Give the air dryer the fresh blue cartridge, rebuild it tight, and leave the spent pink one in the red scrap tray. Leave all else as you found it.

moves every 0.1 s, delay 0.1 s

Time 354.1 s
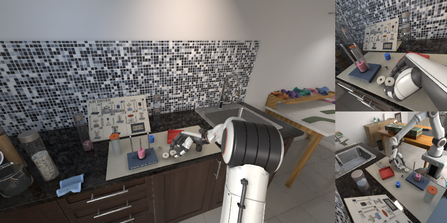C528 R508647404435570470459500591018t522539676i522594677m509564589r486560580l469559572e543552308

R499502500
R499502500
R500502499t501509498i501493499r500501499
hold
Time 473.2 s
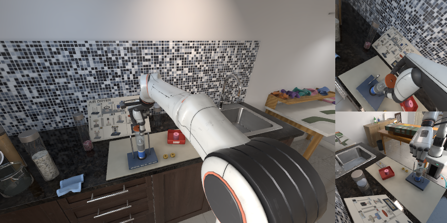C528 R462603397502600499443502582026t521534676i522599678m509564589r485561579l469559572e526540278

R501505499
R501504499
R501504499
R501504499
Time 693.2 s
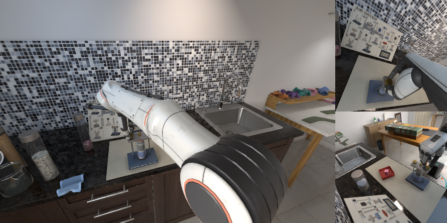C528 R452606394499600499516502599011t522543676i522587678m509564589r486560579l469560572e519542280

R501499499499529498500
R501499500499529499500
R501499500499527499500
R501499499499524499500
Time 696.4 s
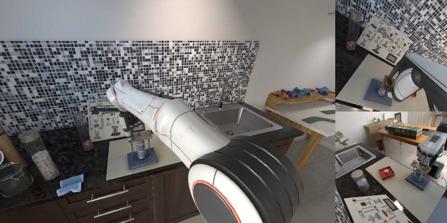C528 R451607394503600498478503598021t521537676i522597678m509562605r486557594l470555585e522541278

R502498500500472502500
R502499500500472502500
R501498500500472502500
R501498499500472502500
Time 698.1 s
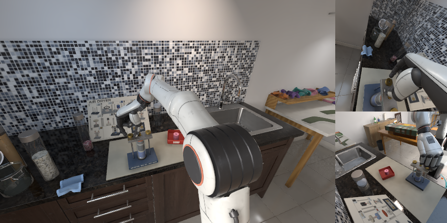C528 R451606393501600500403501523018t521540676i521595678m509562605r486557594l470555585e521545293

Ri500496500
Rt500503500i500496500
Rt500498500i500496500
Rt500498500i500499500
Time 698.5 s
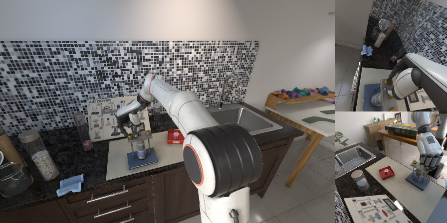C528 R451606393501600500403501523013t521542677i522591678m509562605r486557594l470555585e521545293

R500499499500501500500t500506499i500495499m500500499r500500499l501500499
R501499499500504500500t501513497i502488497m500499495r500500496l501501496
R501499499500509500500t501518495i502484495
R501499499500514500500m500500495r500500496l501501496
R501499499500518500500t502517495i502484495m500500495r500500496l501501496
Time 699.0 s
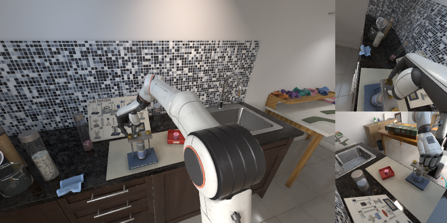C528 R451606393502600500404502529010t521544676i522589678m509561601r486557591l470556581e521544292

R501498499501522500500r500500496
R502498499501524500500m500500496r500501496l500501497
R502498499501524500500m500500496r500501496l500500497
R501498500501524499500
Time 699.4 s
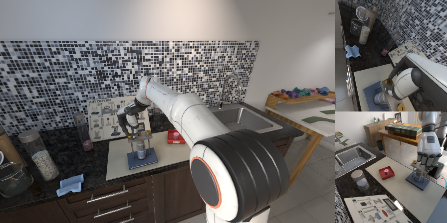C528 R451606393501600498419502558010t520544676i522588678m509562597r486557586l470557577e523542284

R501498499501524499500m500500496r499501496l500501497
R501498499501524499500
R502498499501524499500m500501497r499501497l500501498
R502499499501524499500m500501498r500502498l500501498
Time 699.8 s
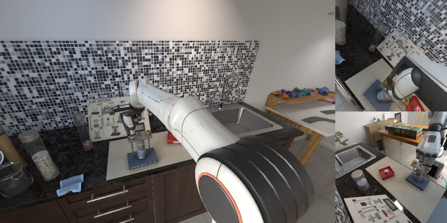C528 R451606394501600498449502586010t520544676i522589678m510562592r486559582l470558574e524541277

R501499499501525499500
R501498499501524499500t503517496m500501498r500502498l500501499
R501498500501524499500
R502498500500524499500
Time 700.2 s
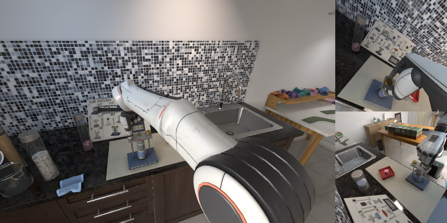C528 R451606394500600498480502598010t520544676i522589678m510563590r486560580l469559572e523541277

R502499500500525499500
R501499500500524498500
R501499500500524498500
R501499500499524499500
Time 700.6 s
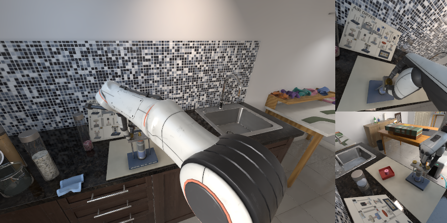C528 R452606394499600499522501598011t521544677i522588678m510564588r486561579l469560572e517542282

R501499500499525499500
R501499500500524499500
R502499500500524499500
R502499500499523499500
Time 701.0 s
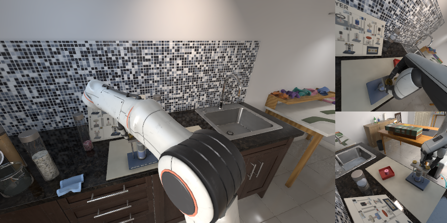C528 R452606394499600499552501585011t521544677i522588678m510564588r486561579l469560572e511544287

R501499500499521499500
R501499500499516499500
R501499500499511499500
R502499500499506499500
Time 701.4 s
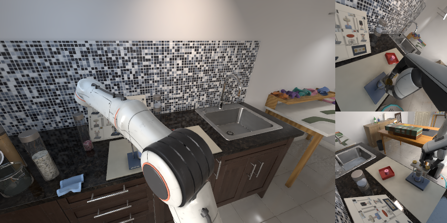C527 R452601393499600499577501564011t520544676i522588678m510564588r486561579l469560572e502545294

Rt505517495
hold
hold
Rt502509498i501492498
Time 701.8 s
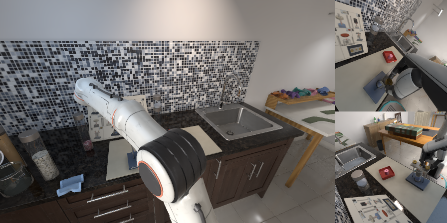C527 R452601393499600499579501561011t521544677i522588678m510564588r486561579l469560572e501545295

Rt499500500i500500501
Rt499499500i500501500
Rt500499500i500501500
Rt500499500i500502499
Rt500498500i500503500
Rt501494500i500505500m500499506r500498505l501498505
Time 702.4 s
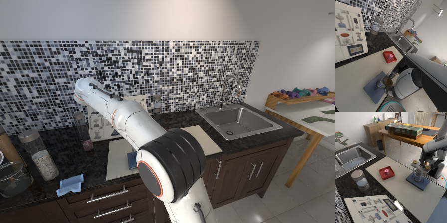C527 R452601393499600499579501562015t520541677i522591678m510564588r486561579l469560572e501545295

hold
R501499499t501497500m499498511r500498510l501497508
Rm499499506r500498507l500499505
R501499499500498500500r500500505l500500504
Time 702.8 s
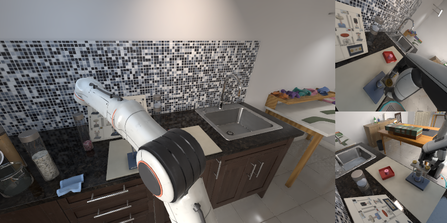C528 R452606394499600499579501561021t521536677i522596678m509561597r486558587l469557579e501550296

R502499499500493500500m500500503r500500503l500500502
R502498499500485501500m500500503r500500503l500500502
R502498499500476501500m500500503l500500502
R502498498500469501500m500500503r500499502l501500502
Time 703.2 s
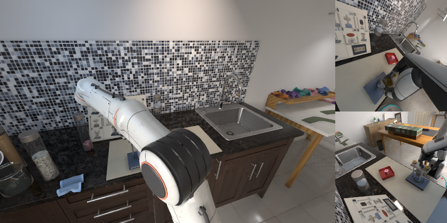C527 R452601394500600498567502574021t521536677i522596678m509561601r486558592l469557582e507542290

R502498498501462501500i499500500m500500503
R501498498501459501500m500501503l501499501
R501498498501458502500l500499501
R501497498501460502500m500501502l500499501
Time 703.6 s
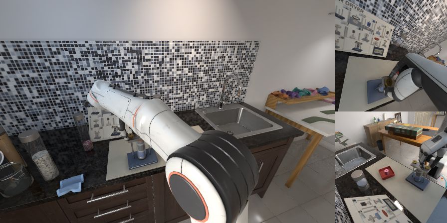C528 R452607394502600497516503599021t521536677i521597678m509561604r486557593l470556584e519542281

R502497498501465502500
R502498499501469502500
R502498500501470502500
R502498500500472502500
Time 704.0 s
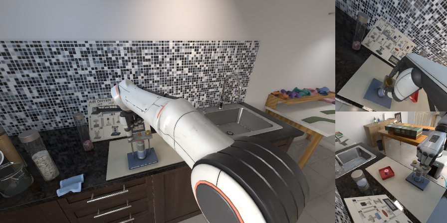C528 R451607394503600498469503595021t521536677i521597678m509561605r486557593l470555584e523541277

R501499499500473502500
R501499500500472502500
R501498500500472502500
R501498500500472502500
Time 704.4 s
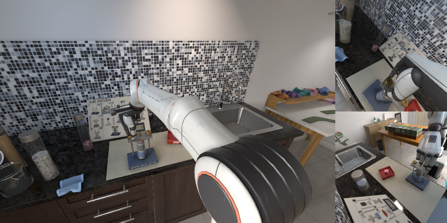C528 R451606394503600500428502570021t521536677i521597678m509562605r486557593l470555585e524541281

R501499499499471501500
R501499499499471501500
R501499499499476501500
R501499499499484501500
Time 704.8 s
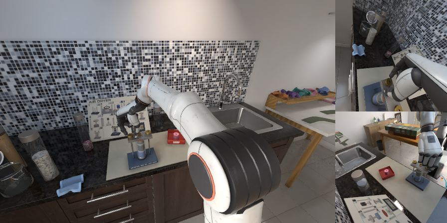C528 R451606393502600501407502537021t521536677i521597678m509562605r486557593l470555585e522543289

R501499499499492501500
hold
R501499499499500500500
R501499499
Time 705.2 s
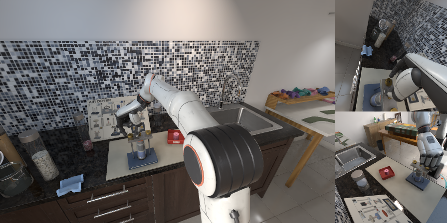C528 R451606393501600501403501522021t521536677i521597678m509562605r486557593l470555585e521545293

Rt500503500i500498500
Rt500506500i500495500
Ri500494500
Rt500505500i500494500
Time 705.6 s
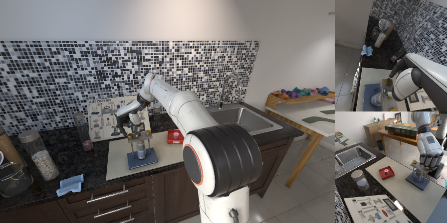C528 R451606393502600500403502523016t521540677i521594678m509562605r486557593l470555585e521545294

Rt500505500i500494500
Rt500501500i500499500
Rt500506498i501493498m500500499r500500499l500500499
Rt501513496i502486496m500500496r500500496l501501496
Rt502520493i503479493m500499495
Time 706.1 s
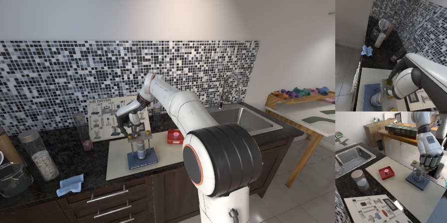C528 R451606393502600500403502523011t521543677i522590678m509562605r486557593l470555584e521545294

R501499499500502500500m500500495r500500496l501501496
R501498499500504500500t501520494m500500495r500500496l501501497
R501498498500507500500m500500495r500500496l501501497
R501498499500511500500m500500496r500501496l500501497
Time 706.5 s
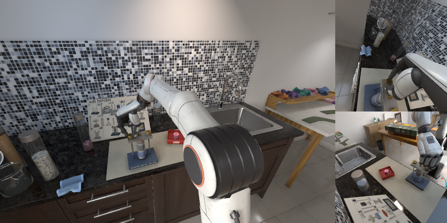C528 R451606393502600499404502529010t520544676i522589678m509562598r486557587l471557578e521544292

R501498499501515500500t503520495m500500496r500501496l500500497
R501499499501517500500m500500496r500501496l500500497
R501498499501518500500m500500496r499501496l500501497
R501498499501518500500t504520494m500500496l500501497
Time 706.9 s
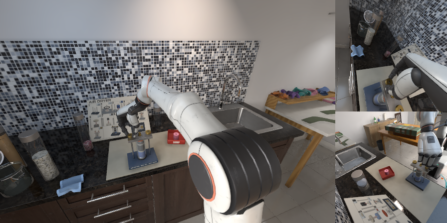C528 R451606393502600499413502549010t520544676i522588678m510562593r486558583l470557575e522543287

R501498499501518500500
R502498500501518500500m500502498r500502498l500501499
R502499500501518500500
R501498500501518500500
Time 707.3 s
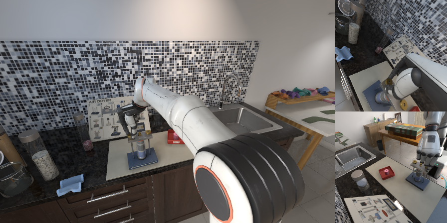C528 R451606394501600499433502574010t521544676i522588678m510564590r486559580l469559573e524541280

R501498499501518499500t504520494m499501499r499502499
R501499499501518499500
R501499499500518500500
R501499499500518500500
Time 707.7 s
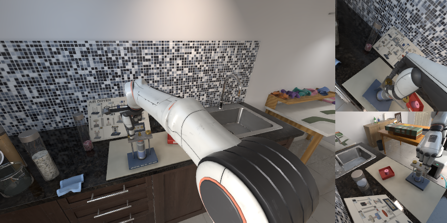C528 R451606394501600499452502588011t521544676i522588678m509564589r485561579l469559572e524541277

R501499500500518499500
R501499500501518499500
R501499500501518500500
R501499500500518500500
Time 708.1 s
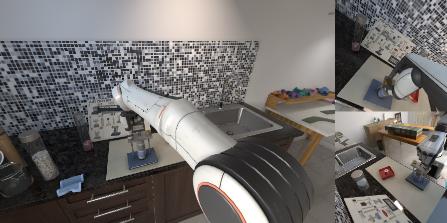C528 R452606394500600499479501598011t521544676i522588678m509564589r485561579l469559572e523541277

R501499500500518499500
R501499500500518499500
R501499500500518499500
R501499500500518499500
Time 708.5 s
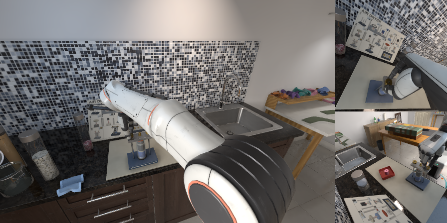C528 R452606394500600499506501600011t521544676i522588678m509564589r485561579l469559572e521541279

R501499500500518500500
R501499500499519500500
R501499500499519499500
R501499500499518499500
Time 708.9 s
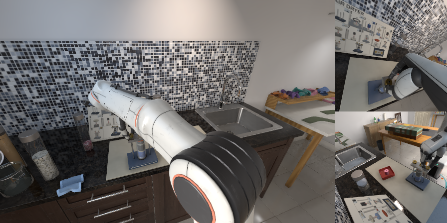C528 R452606394499600499538501593011t520544676i522588678m509564589r485561579l469559572e514543284

R501499500500518499500
R501500500500518499500
R501500500499518500500
R502500500499518500500
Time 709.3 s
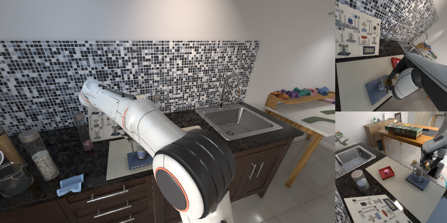C527 R452601394499600499561501579011t519544676i522588678m509564589r485561579l469559572e508541289

R502500500499517499500t507521494i503482495
R501500499499515499500
R501500499499510500500
R501500499499506500500
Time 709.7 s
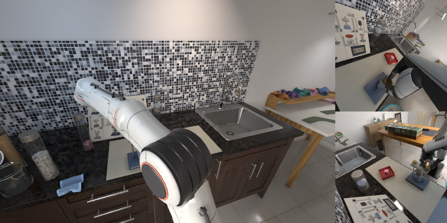C527 R452601393499600500576501565011t519544676i522588678m509564588r485561579l469559572e503544293

R502501499499504500500
hold
hold
Rt504512497i501489497
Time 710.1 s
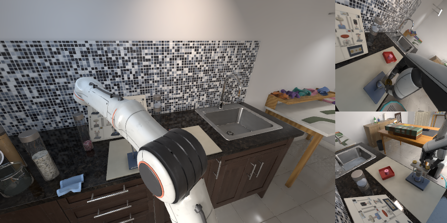C527 R452601393499600500579501561012t519543677i522589678m509564588r485561579l469559572e502545295

Rt500502500i500498500
Rt500499500i500501500
Rt500499500i500501500
R501501499t501498500i500502500
Rt501498500i500502500
Rt501494500i499506500m500498504r500498503l501498503
Rt501495500m500500506r500499505l501497504
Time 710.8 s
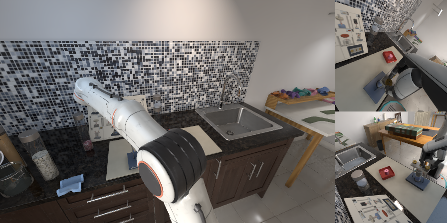C528 R452606394499600499579501561016t520541677i522591678m509564589r485561579l469559573e501550296

Rt501497500m500499506r501495507l501497508
Rm500499510r500498508l500499505
R502498499m500500506r500500506l500499504
R502497499m500502506r500501505l500500502
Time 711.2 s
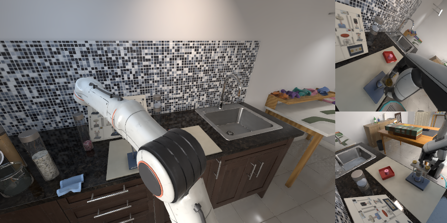C528 R452606394499600499579502561021t521537677i522597679m509562598r486557588l469556580e501550296

R502494500m500500503r500500503l501500502
R502490500m500500503r500500503l501500502
R502488499m500500502r500500502l501500502
R501488498m500500502l500500502
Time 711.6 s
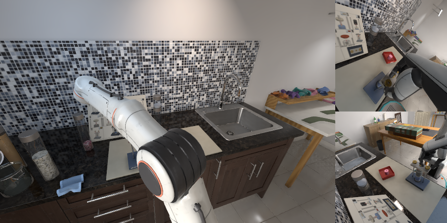C527 R452598394499600499579501561022t521537677i522597679m509563602r486557593l470556582e501545295

R501490499
R501493499m500499502
R502496500
R502498499
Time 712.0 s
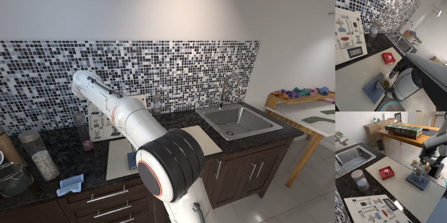C527 R452595393499600499579502561021t521537677i522597679m509562604r486557593l469556584e501545295

hold
hold
hold
R502499499500498500500
R502499500500496500500
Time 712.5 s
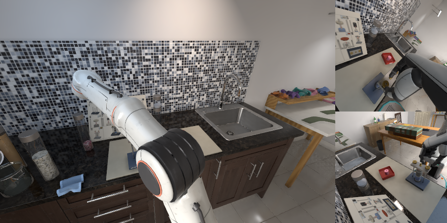C528 R452600394499600499579502562021t521537677i522597679m509562605r486557593l469556584e501550296

R504499500500493500500
R505498500500490500500
R506497500500486500500
R507497500500483500500
